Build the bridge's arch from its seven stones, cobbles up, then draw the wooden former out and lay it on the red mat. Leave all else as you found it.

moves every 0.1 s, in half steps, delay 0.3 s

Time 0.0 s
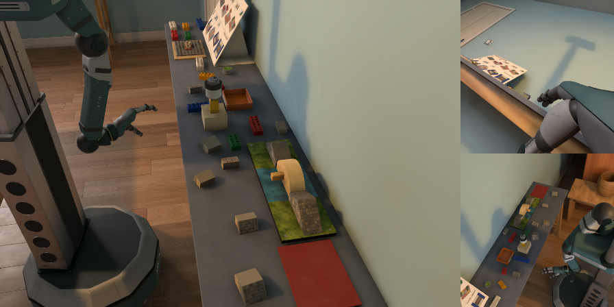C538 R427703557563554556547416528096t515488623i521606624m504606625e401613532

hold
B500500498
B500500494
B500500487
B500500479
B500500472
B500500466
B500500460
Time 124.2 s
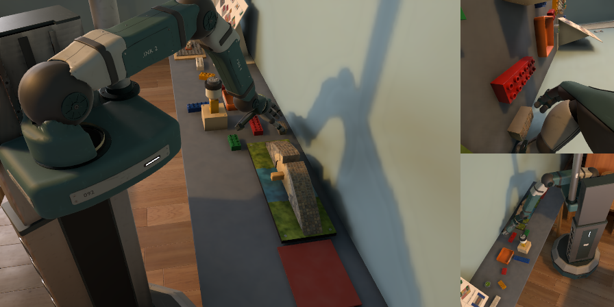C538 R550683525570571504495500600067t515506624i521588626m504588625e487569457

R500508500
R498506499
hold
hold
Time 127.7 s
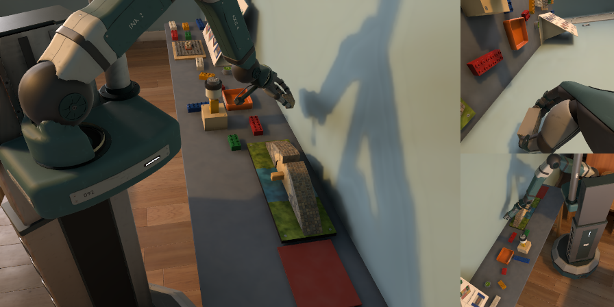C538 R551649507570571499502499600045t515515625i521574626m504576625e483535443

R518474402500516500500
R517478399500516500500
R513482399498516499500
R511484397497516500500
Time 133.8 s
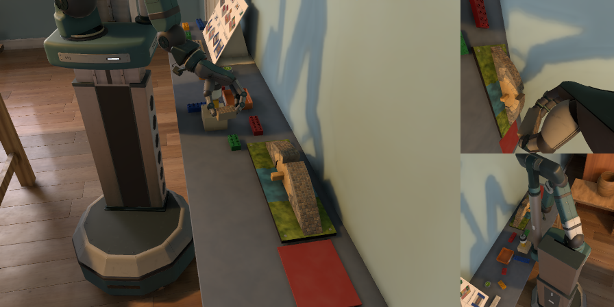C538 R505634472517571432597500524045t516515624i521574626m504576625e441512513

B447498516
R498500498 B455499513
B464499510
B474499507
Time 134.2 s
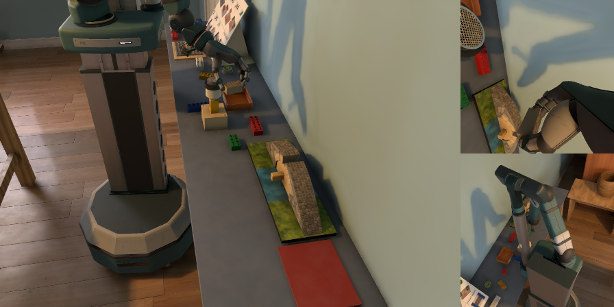C538 R509634506522571433595500530045t516515624i521574626m504576625e443512543

B484499504
hold
hold
hold
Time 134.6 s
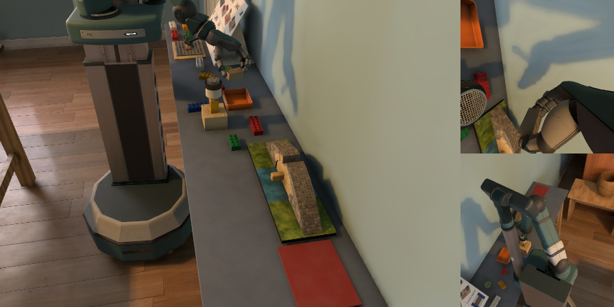C538 R510634526524571434594500534045t516515624i521574626m504576625e443512560

hold
hold
R504498490500502500500 B500500500
R511498474
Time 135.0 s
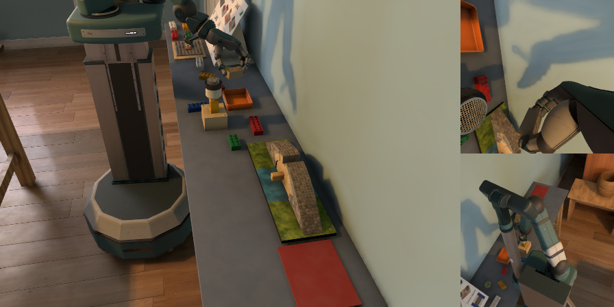C538 R510634527524571434594500534045t516515624i521574626m504576625e443512562

R523498458498506500500
R531498443498506502500
R537498431498508502500t502521496i498485497m501493498
R539500425498508500500
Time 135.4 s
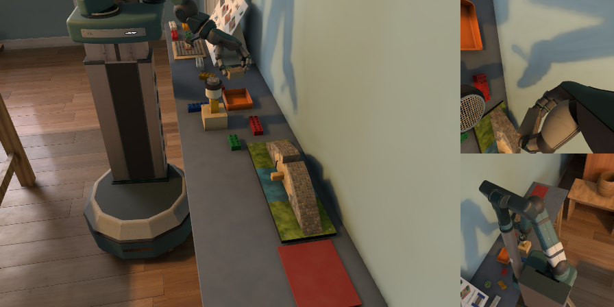C538 R511634525523571433595500533045t516515624i521574626m504576625e443512561

R541502425498508500500
R541504425498508500500
R543506425498508500500
R543506425498506500500
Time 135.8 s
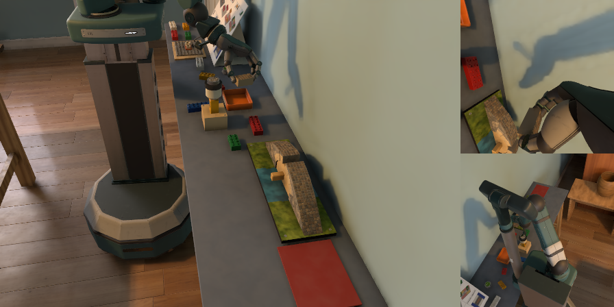C538 R519634512519570431596501528045t516515624i520574626m505576625e446516556

R543508425498506500500
R543512425500506500500
R543514427500506500500
R543518427500506498500
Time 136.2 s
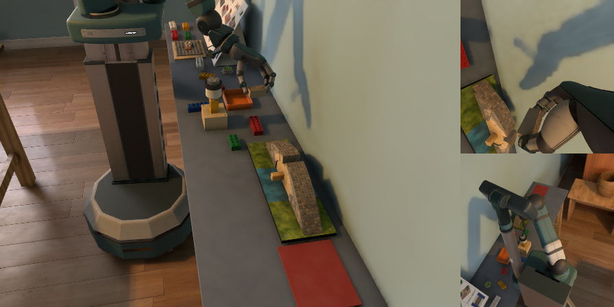C538 R527635496515570430597502522045t516515624i520574626m505575625e450522549

R543520429500506498500
R543524429500506498500
R543528431500506498500
R541534435502506498500
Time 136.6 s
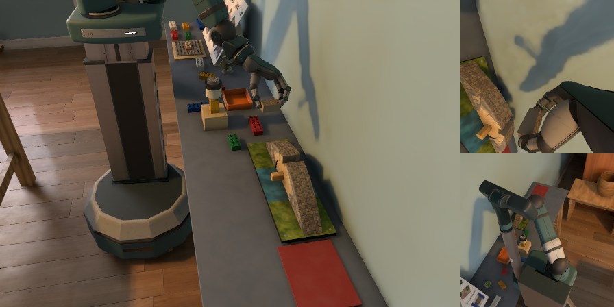C538 R536639481511570429598502518045t516515624i520574626m505575625e455532542

R537540443502506496500
R533546451502506496500t500520496i501485497
R525548464502504496500
R518548476502504498500
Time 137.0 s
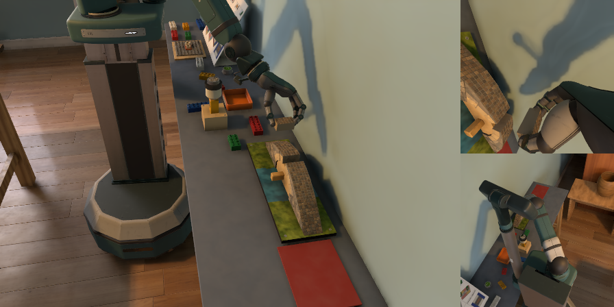C538 R545645466508570429599502513045t516515624i520574626m505575625e459545536

R510542488
R506536496
R504524498
R502516500
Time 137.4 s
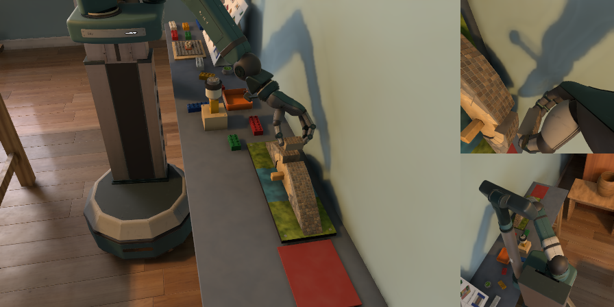C538 R550654458507572430600500509045t516515624i521574626m505575625e462560531

hold
R498502502
hold
hold
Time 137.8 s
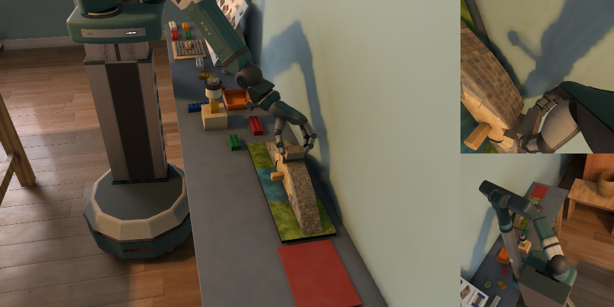C538 R551660457507572430600499509045t516515624i521574626m505575625e463566530

R500502500
R500506500
R500510500500500498500
R498514500
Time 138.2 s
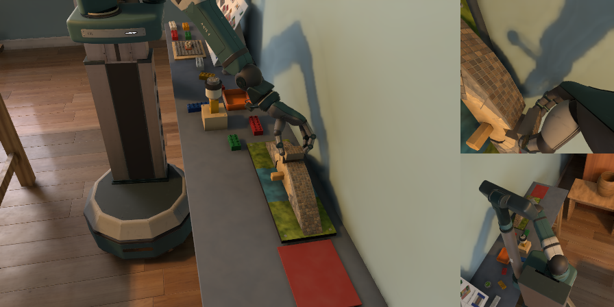C538 R551660457507571430600499509045t516515624i521574626m505575625e463566530

R498516502502502498500
R498516500
R500512500
R500508500
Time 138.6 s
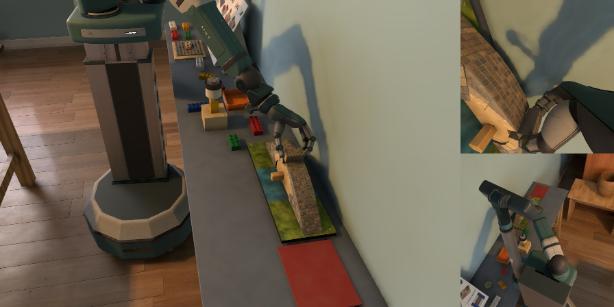C538 R551663457507571430600498509045t516515624i521574626m505575625e464568530

R500506500
R500504500
hold
hold
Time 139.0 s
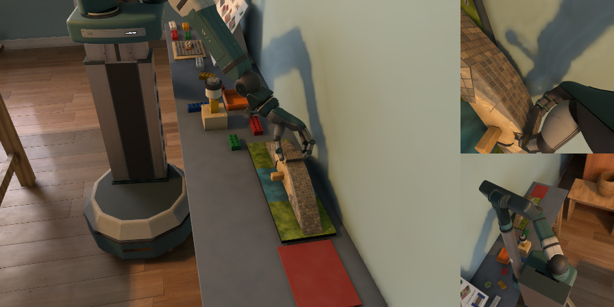C538 R551665457507572431600498508045t516515624i521574626m505575625e464570530

hold
R500502502
R500504500
R498506500
R498504500
R500504500
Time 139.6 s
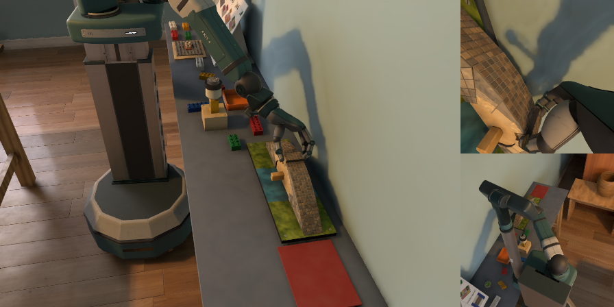C538 R551666457507572431600498508045t516515624i521574626m505575625e464571530

R500504500
R500506500
hold
R498504500t502521497m499494499
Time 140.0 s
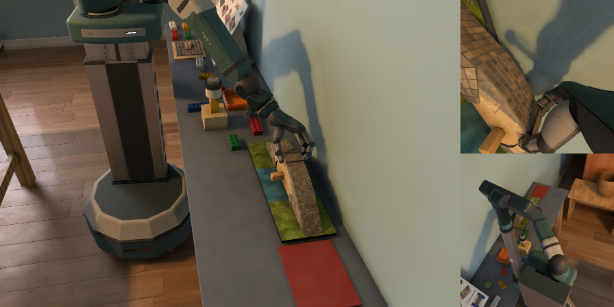C538 R551667457507572431600498508045t516515624i521574626m505575625e464572530

hold
hold
R500502500
hold
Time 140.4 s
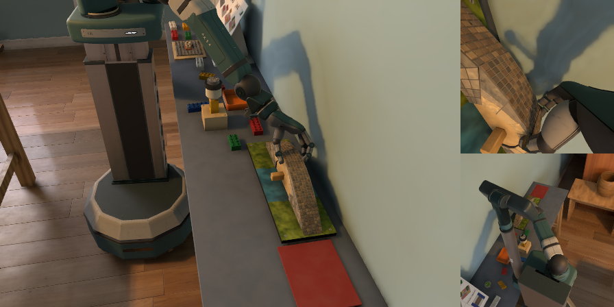C538 R551668457507572431600498508045t515515624i521574626m505576625e464573530

hold
Rt502516498i499489498m500495499
Rt501505500i500496500m500498500
Rt500499500i500501500m500501500
Rt500497500i500503500m500503500
R498502498t500496500i500505500m500505500
Rt501490500i500515499m500513500
Rt500493500i500512499m500510500
Rt500497500i500507500m500506500
R500498500i500501500
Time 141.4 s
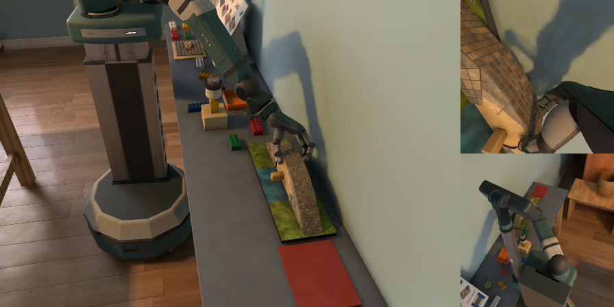C538 R551668457507572431600498508051t515511625i521577626m504578625e464573530

R500490502
R498478502
R492460506
R484448508
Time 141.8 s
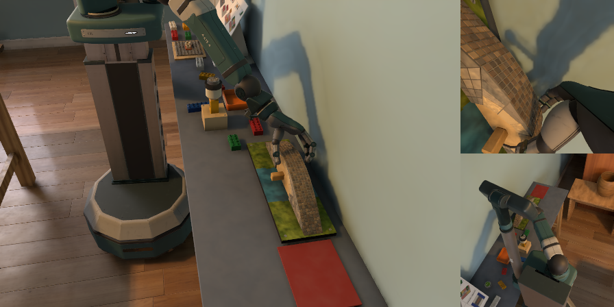C538 R551668457507572431600498508068t515505625i521588626m504588625e464573530

R470446515
R456452517
R444464519500502502500
R438478517500502502500
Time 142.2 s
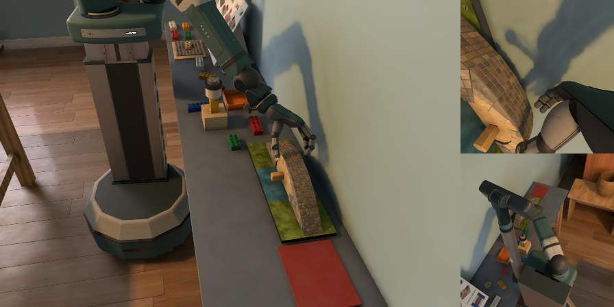C538 R549661458507572431600498508067t515506625i521588625m504588625e463565531

R440490513500502502500
R448498509500502502500
R462502505500502500500
R476502502500502500500
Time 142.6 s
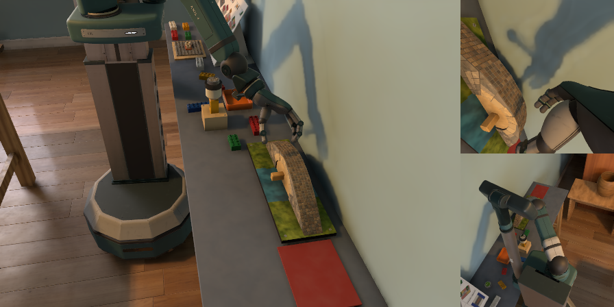C538 R539654462506571430600498507067t515506625i521588625m504588625e459550532

R488500500
hold
hold
hold
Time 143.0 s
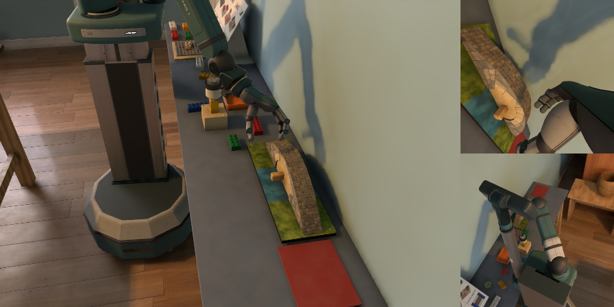C538 R531653464505571430600499505067t515506625i521588625m504588625e457546532

hold
R498500498502502498500t500504500i500494500m500494500
R496502496506506496500t500510500i500488500m500488500
R494504494514512492500t500510500
R492504494518518488500t500508500i500495500m500495500
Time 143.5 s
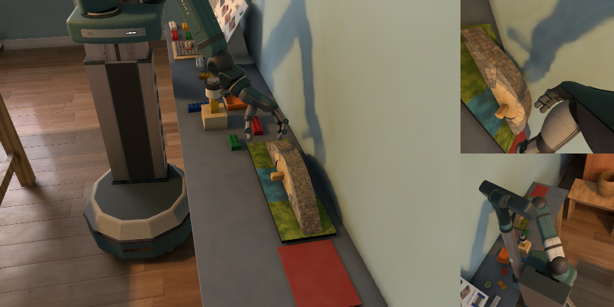C538 R531653464504571430600499505067t515506625i521588625m504588625e456545532

R492506492522522484500t500502500i500498500m500498500
R492506492522522484500t500498500
R492506492524524484500t500503499i500495499m500497499
R490504492524524484500t500501500i500499500m500499500
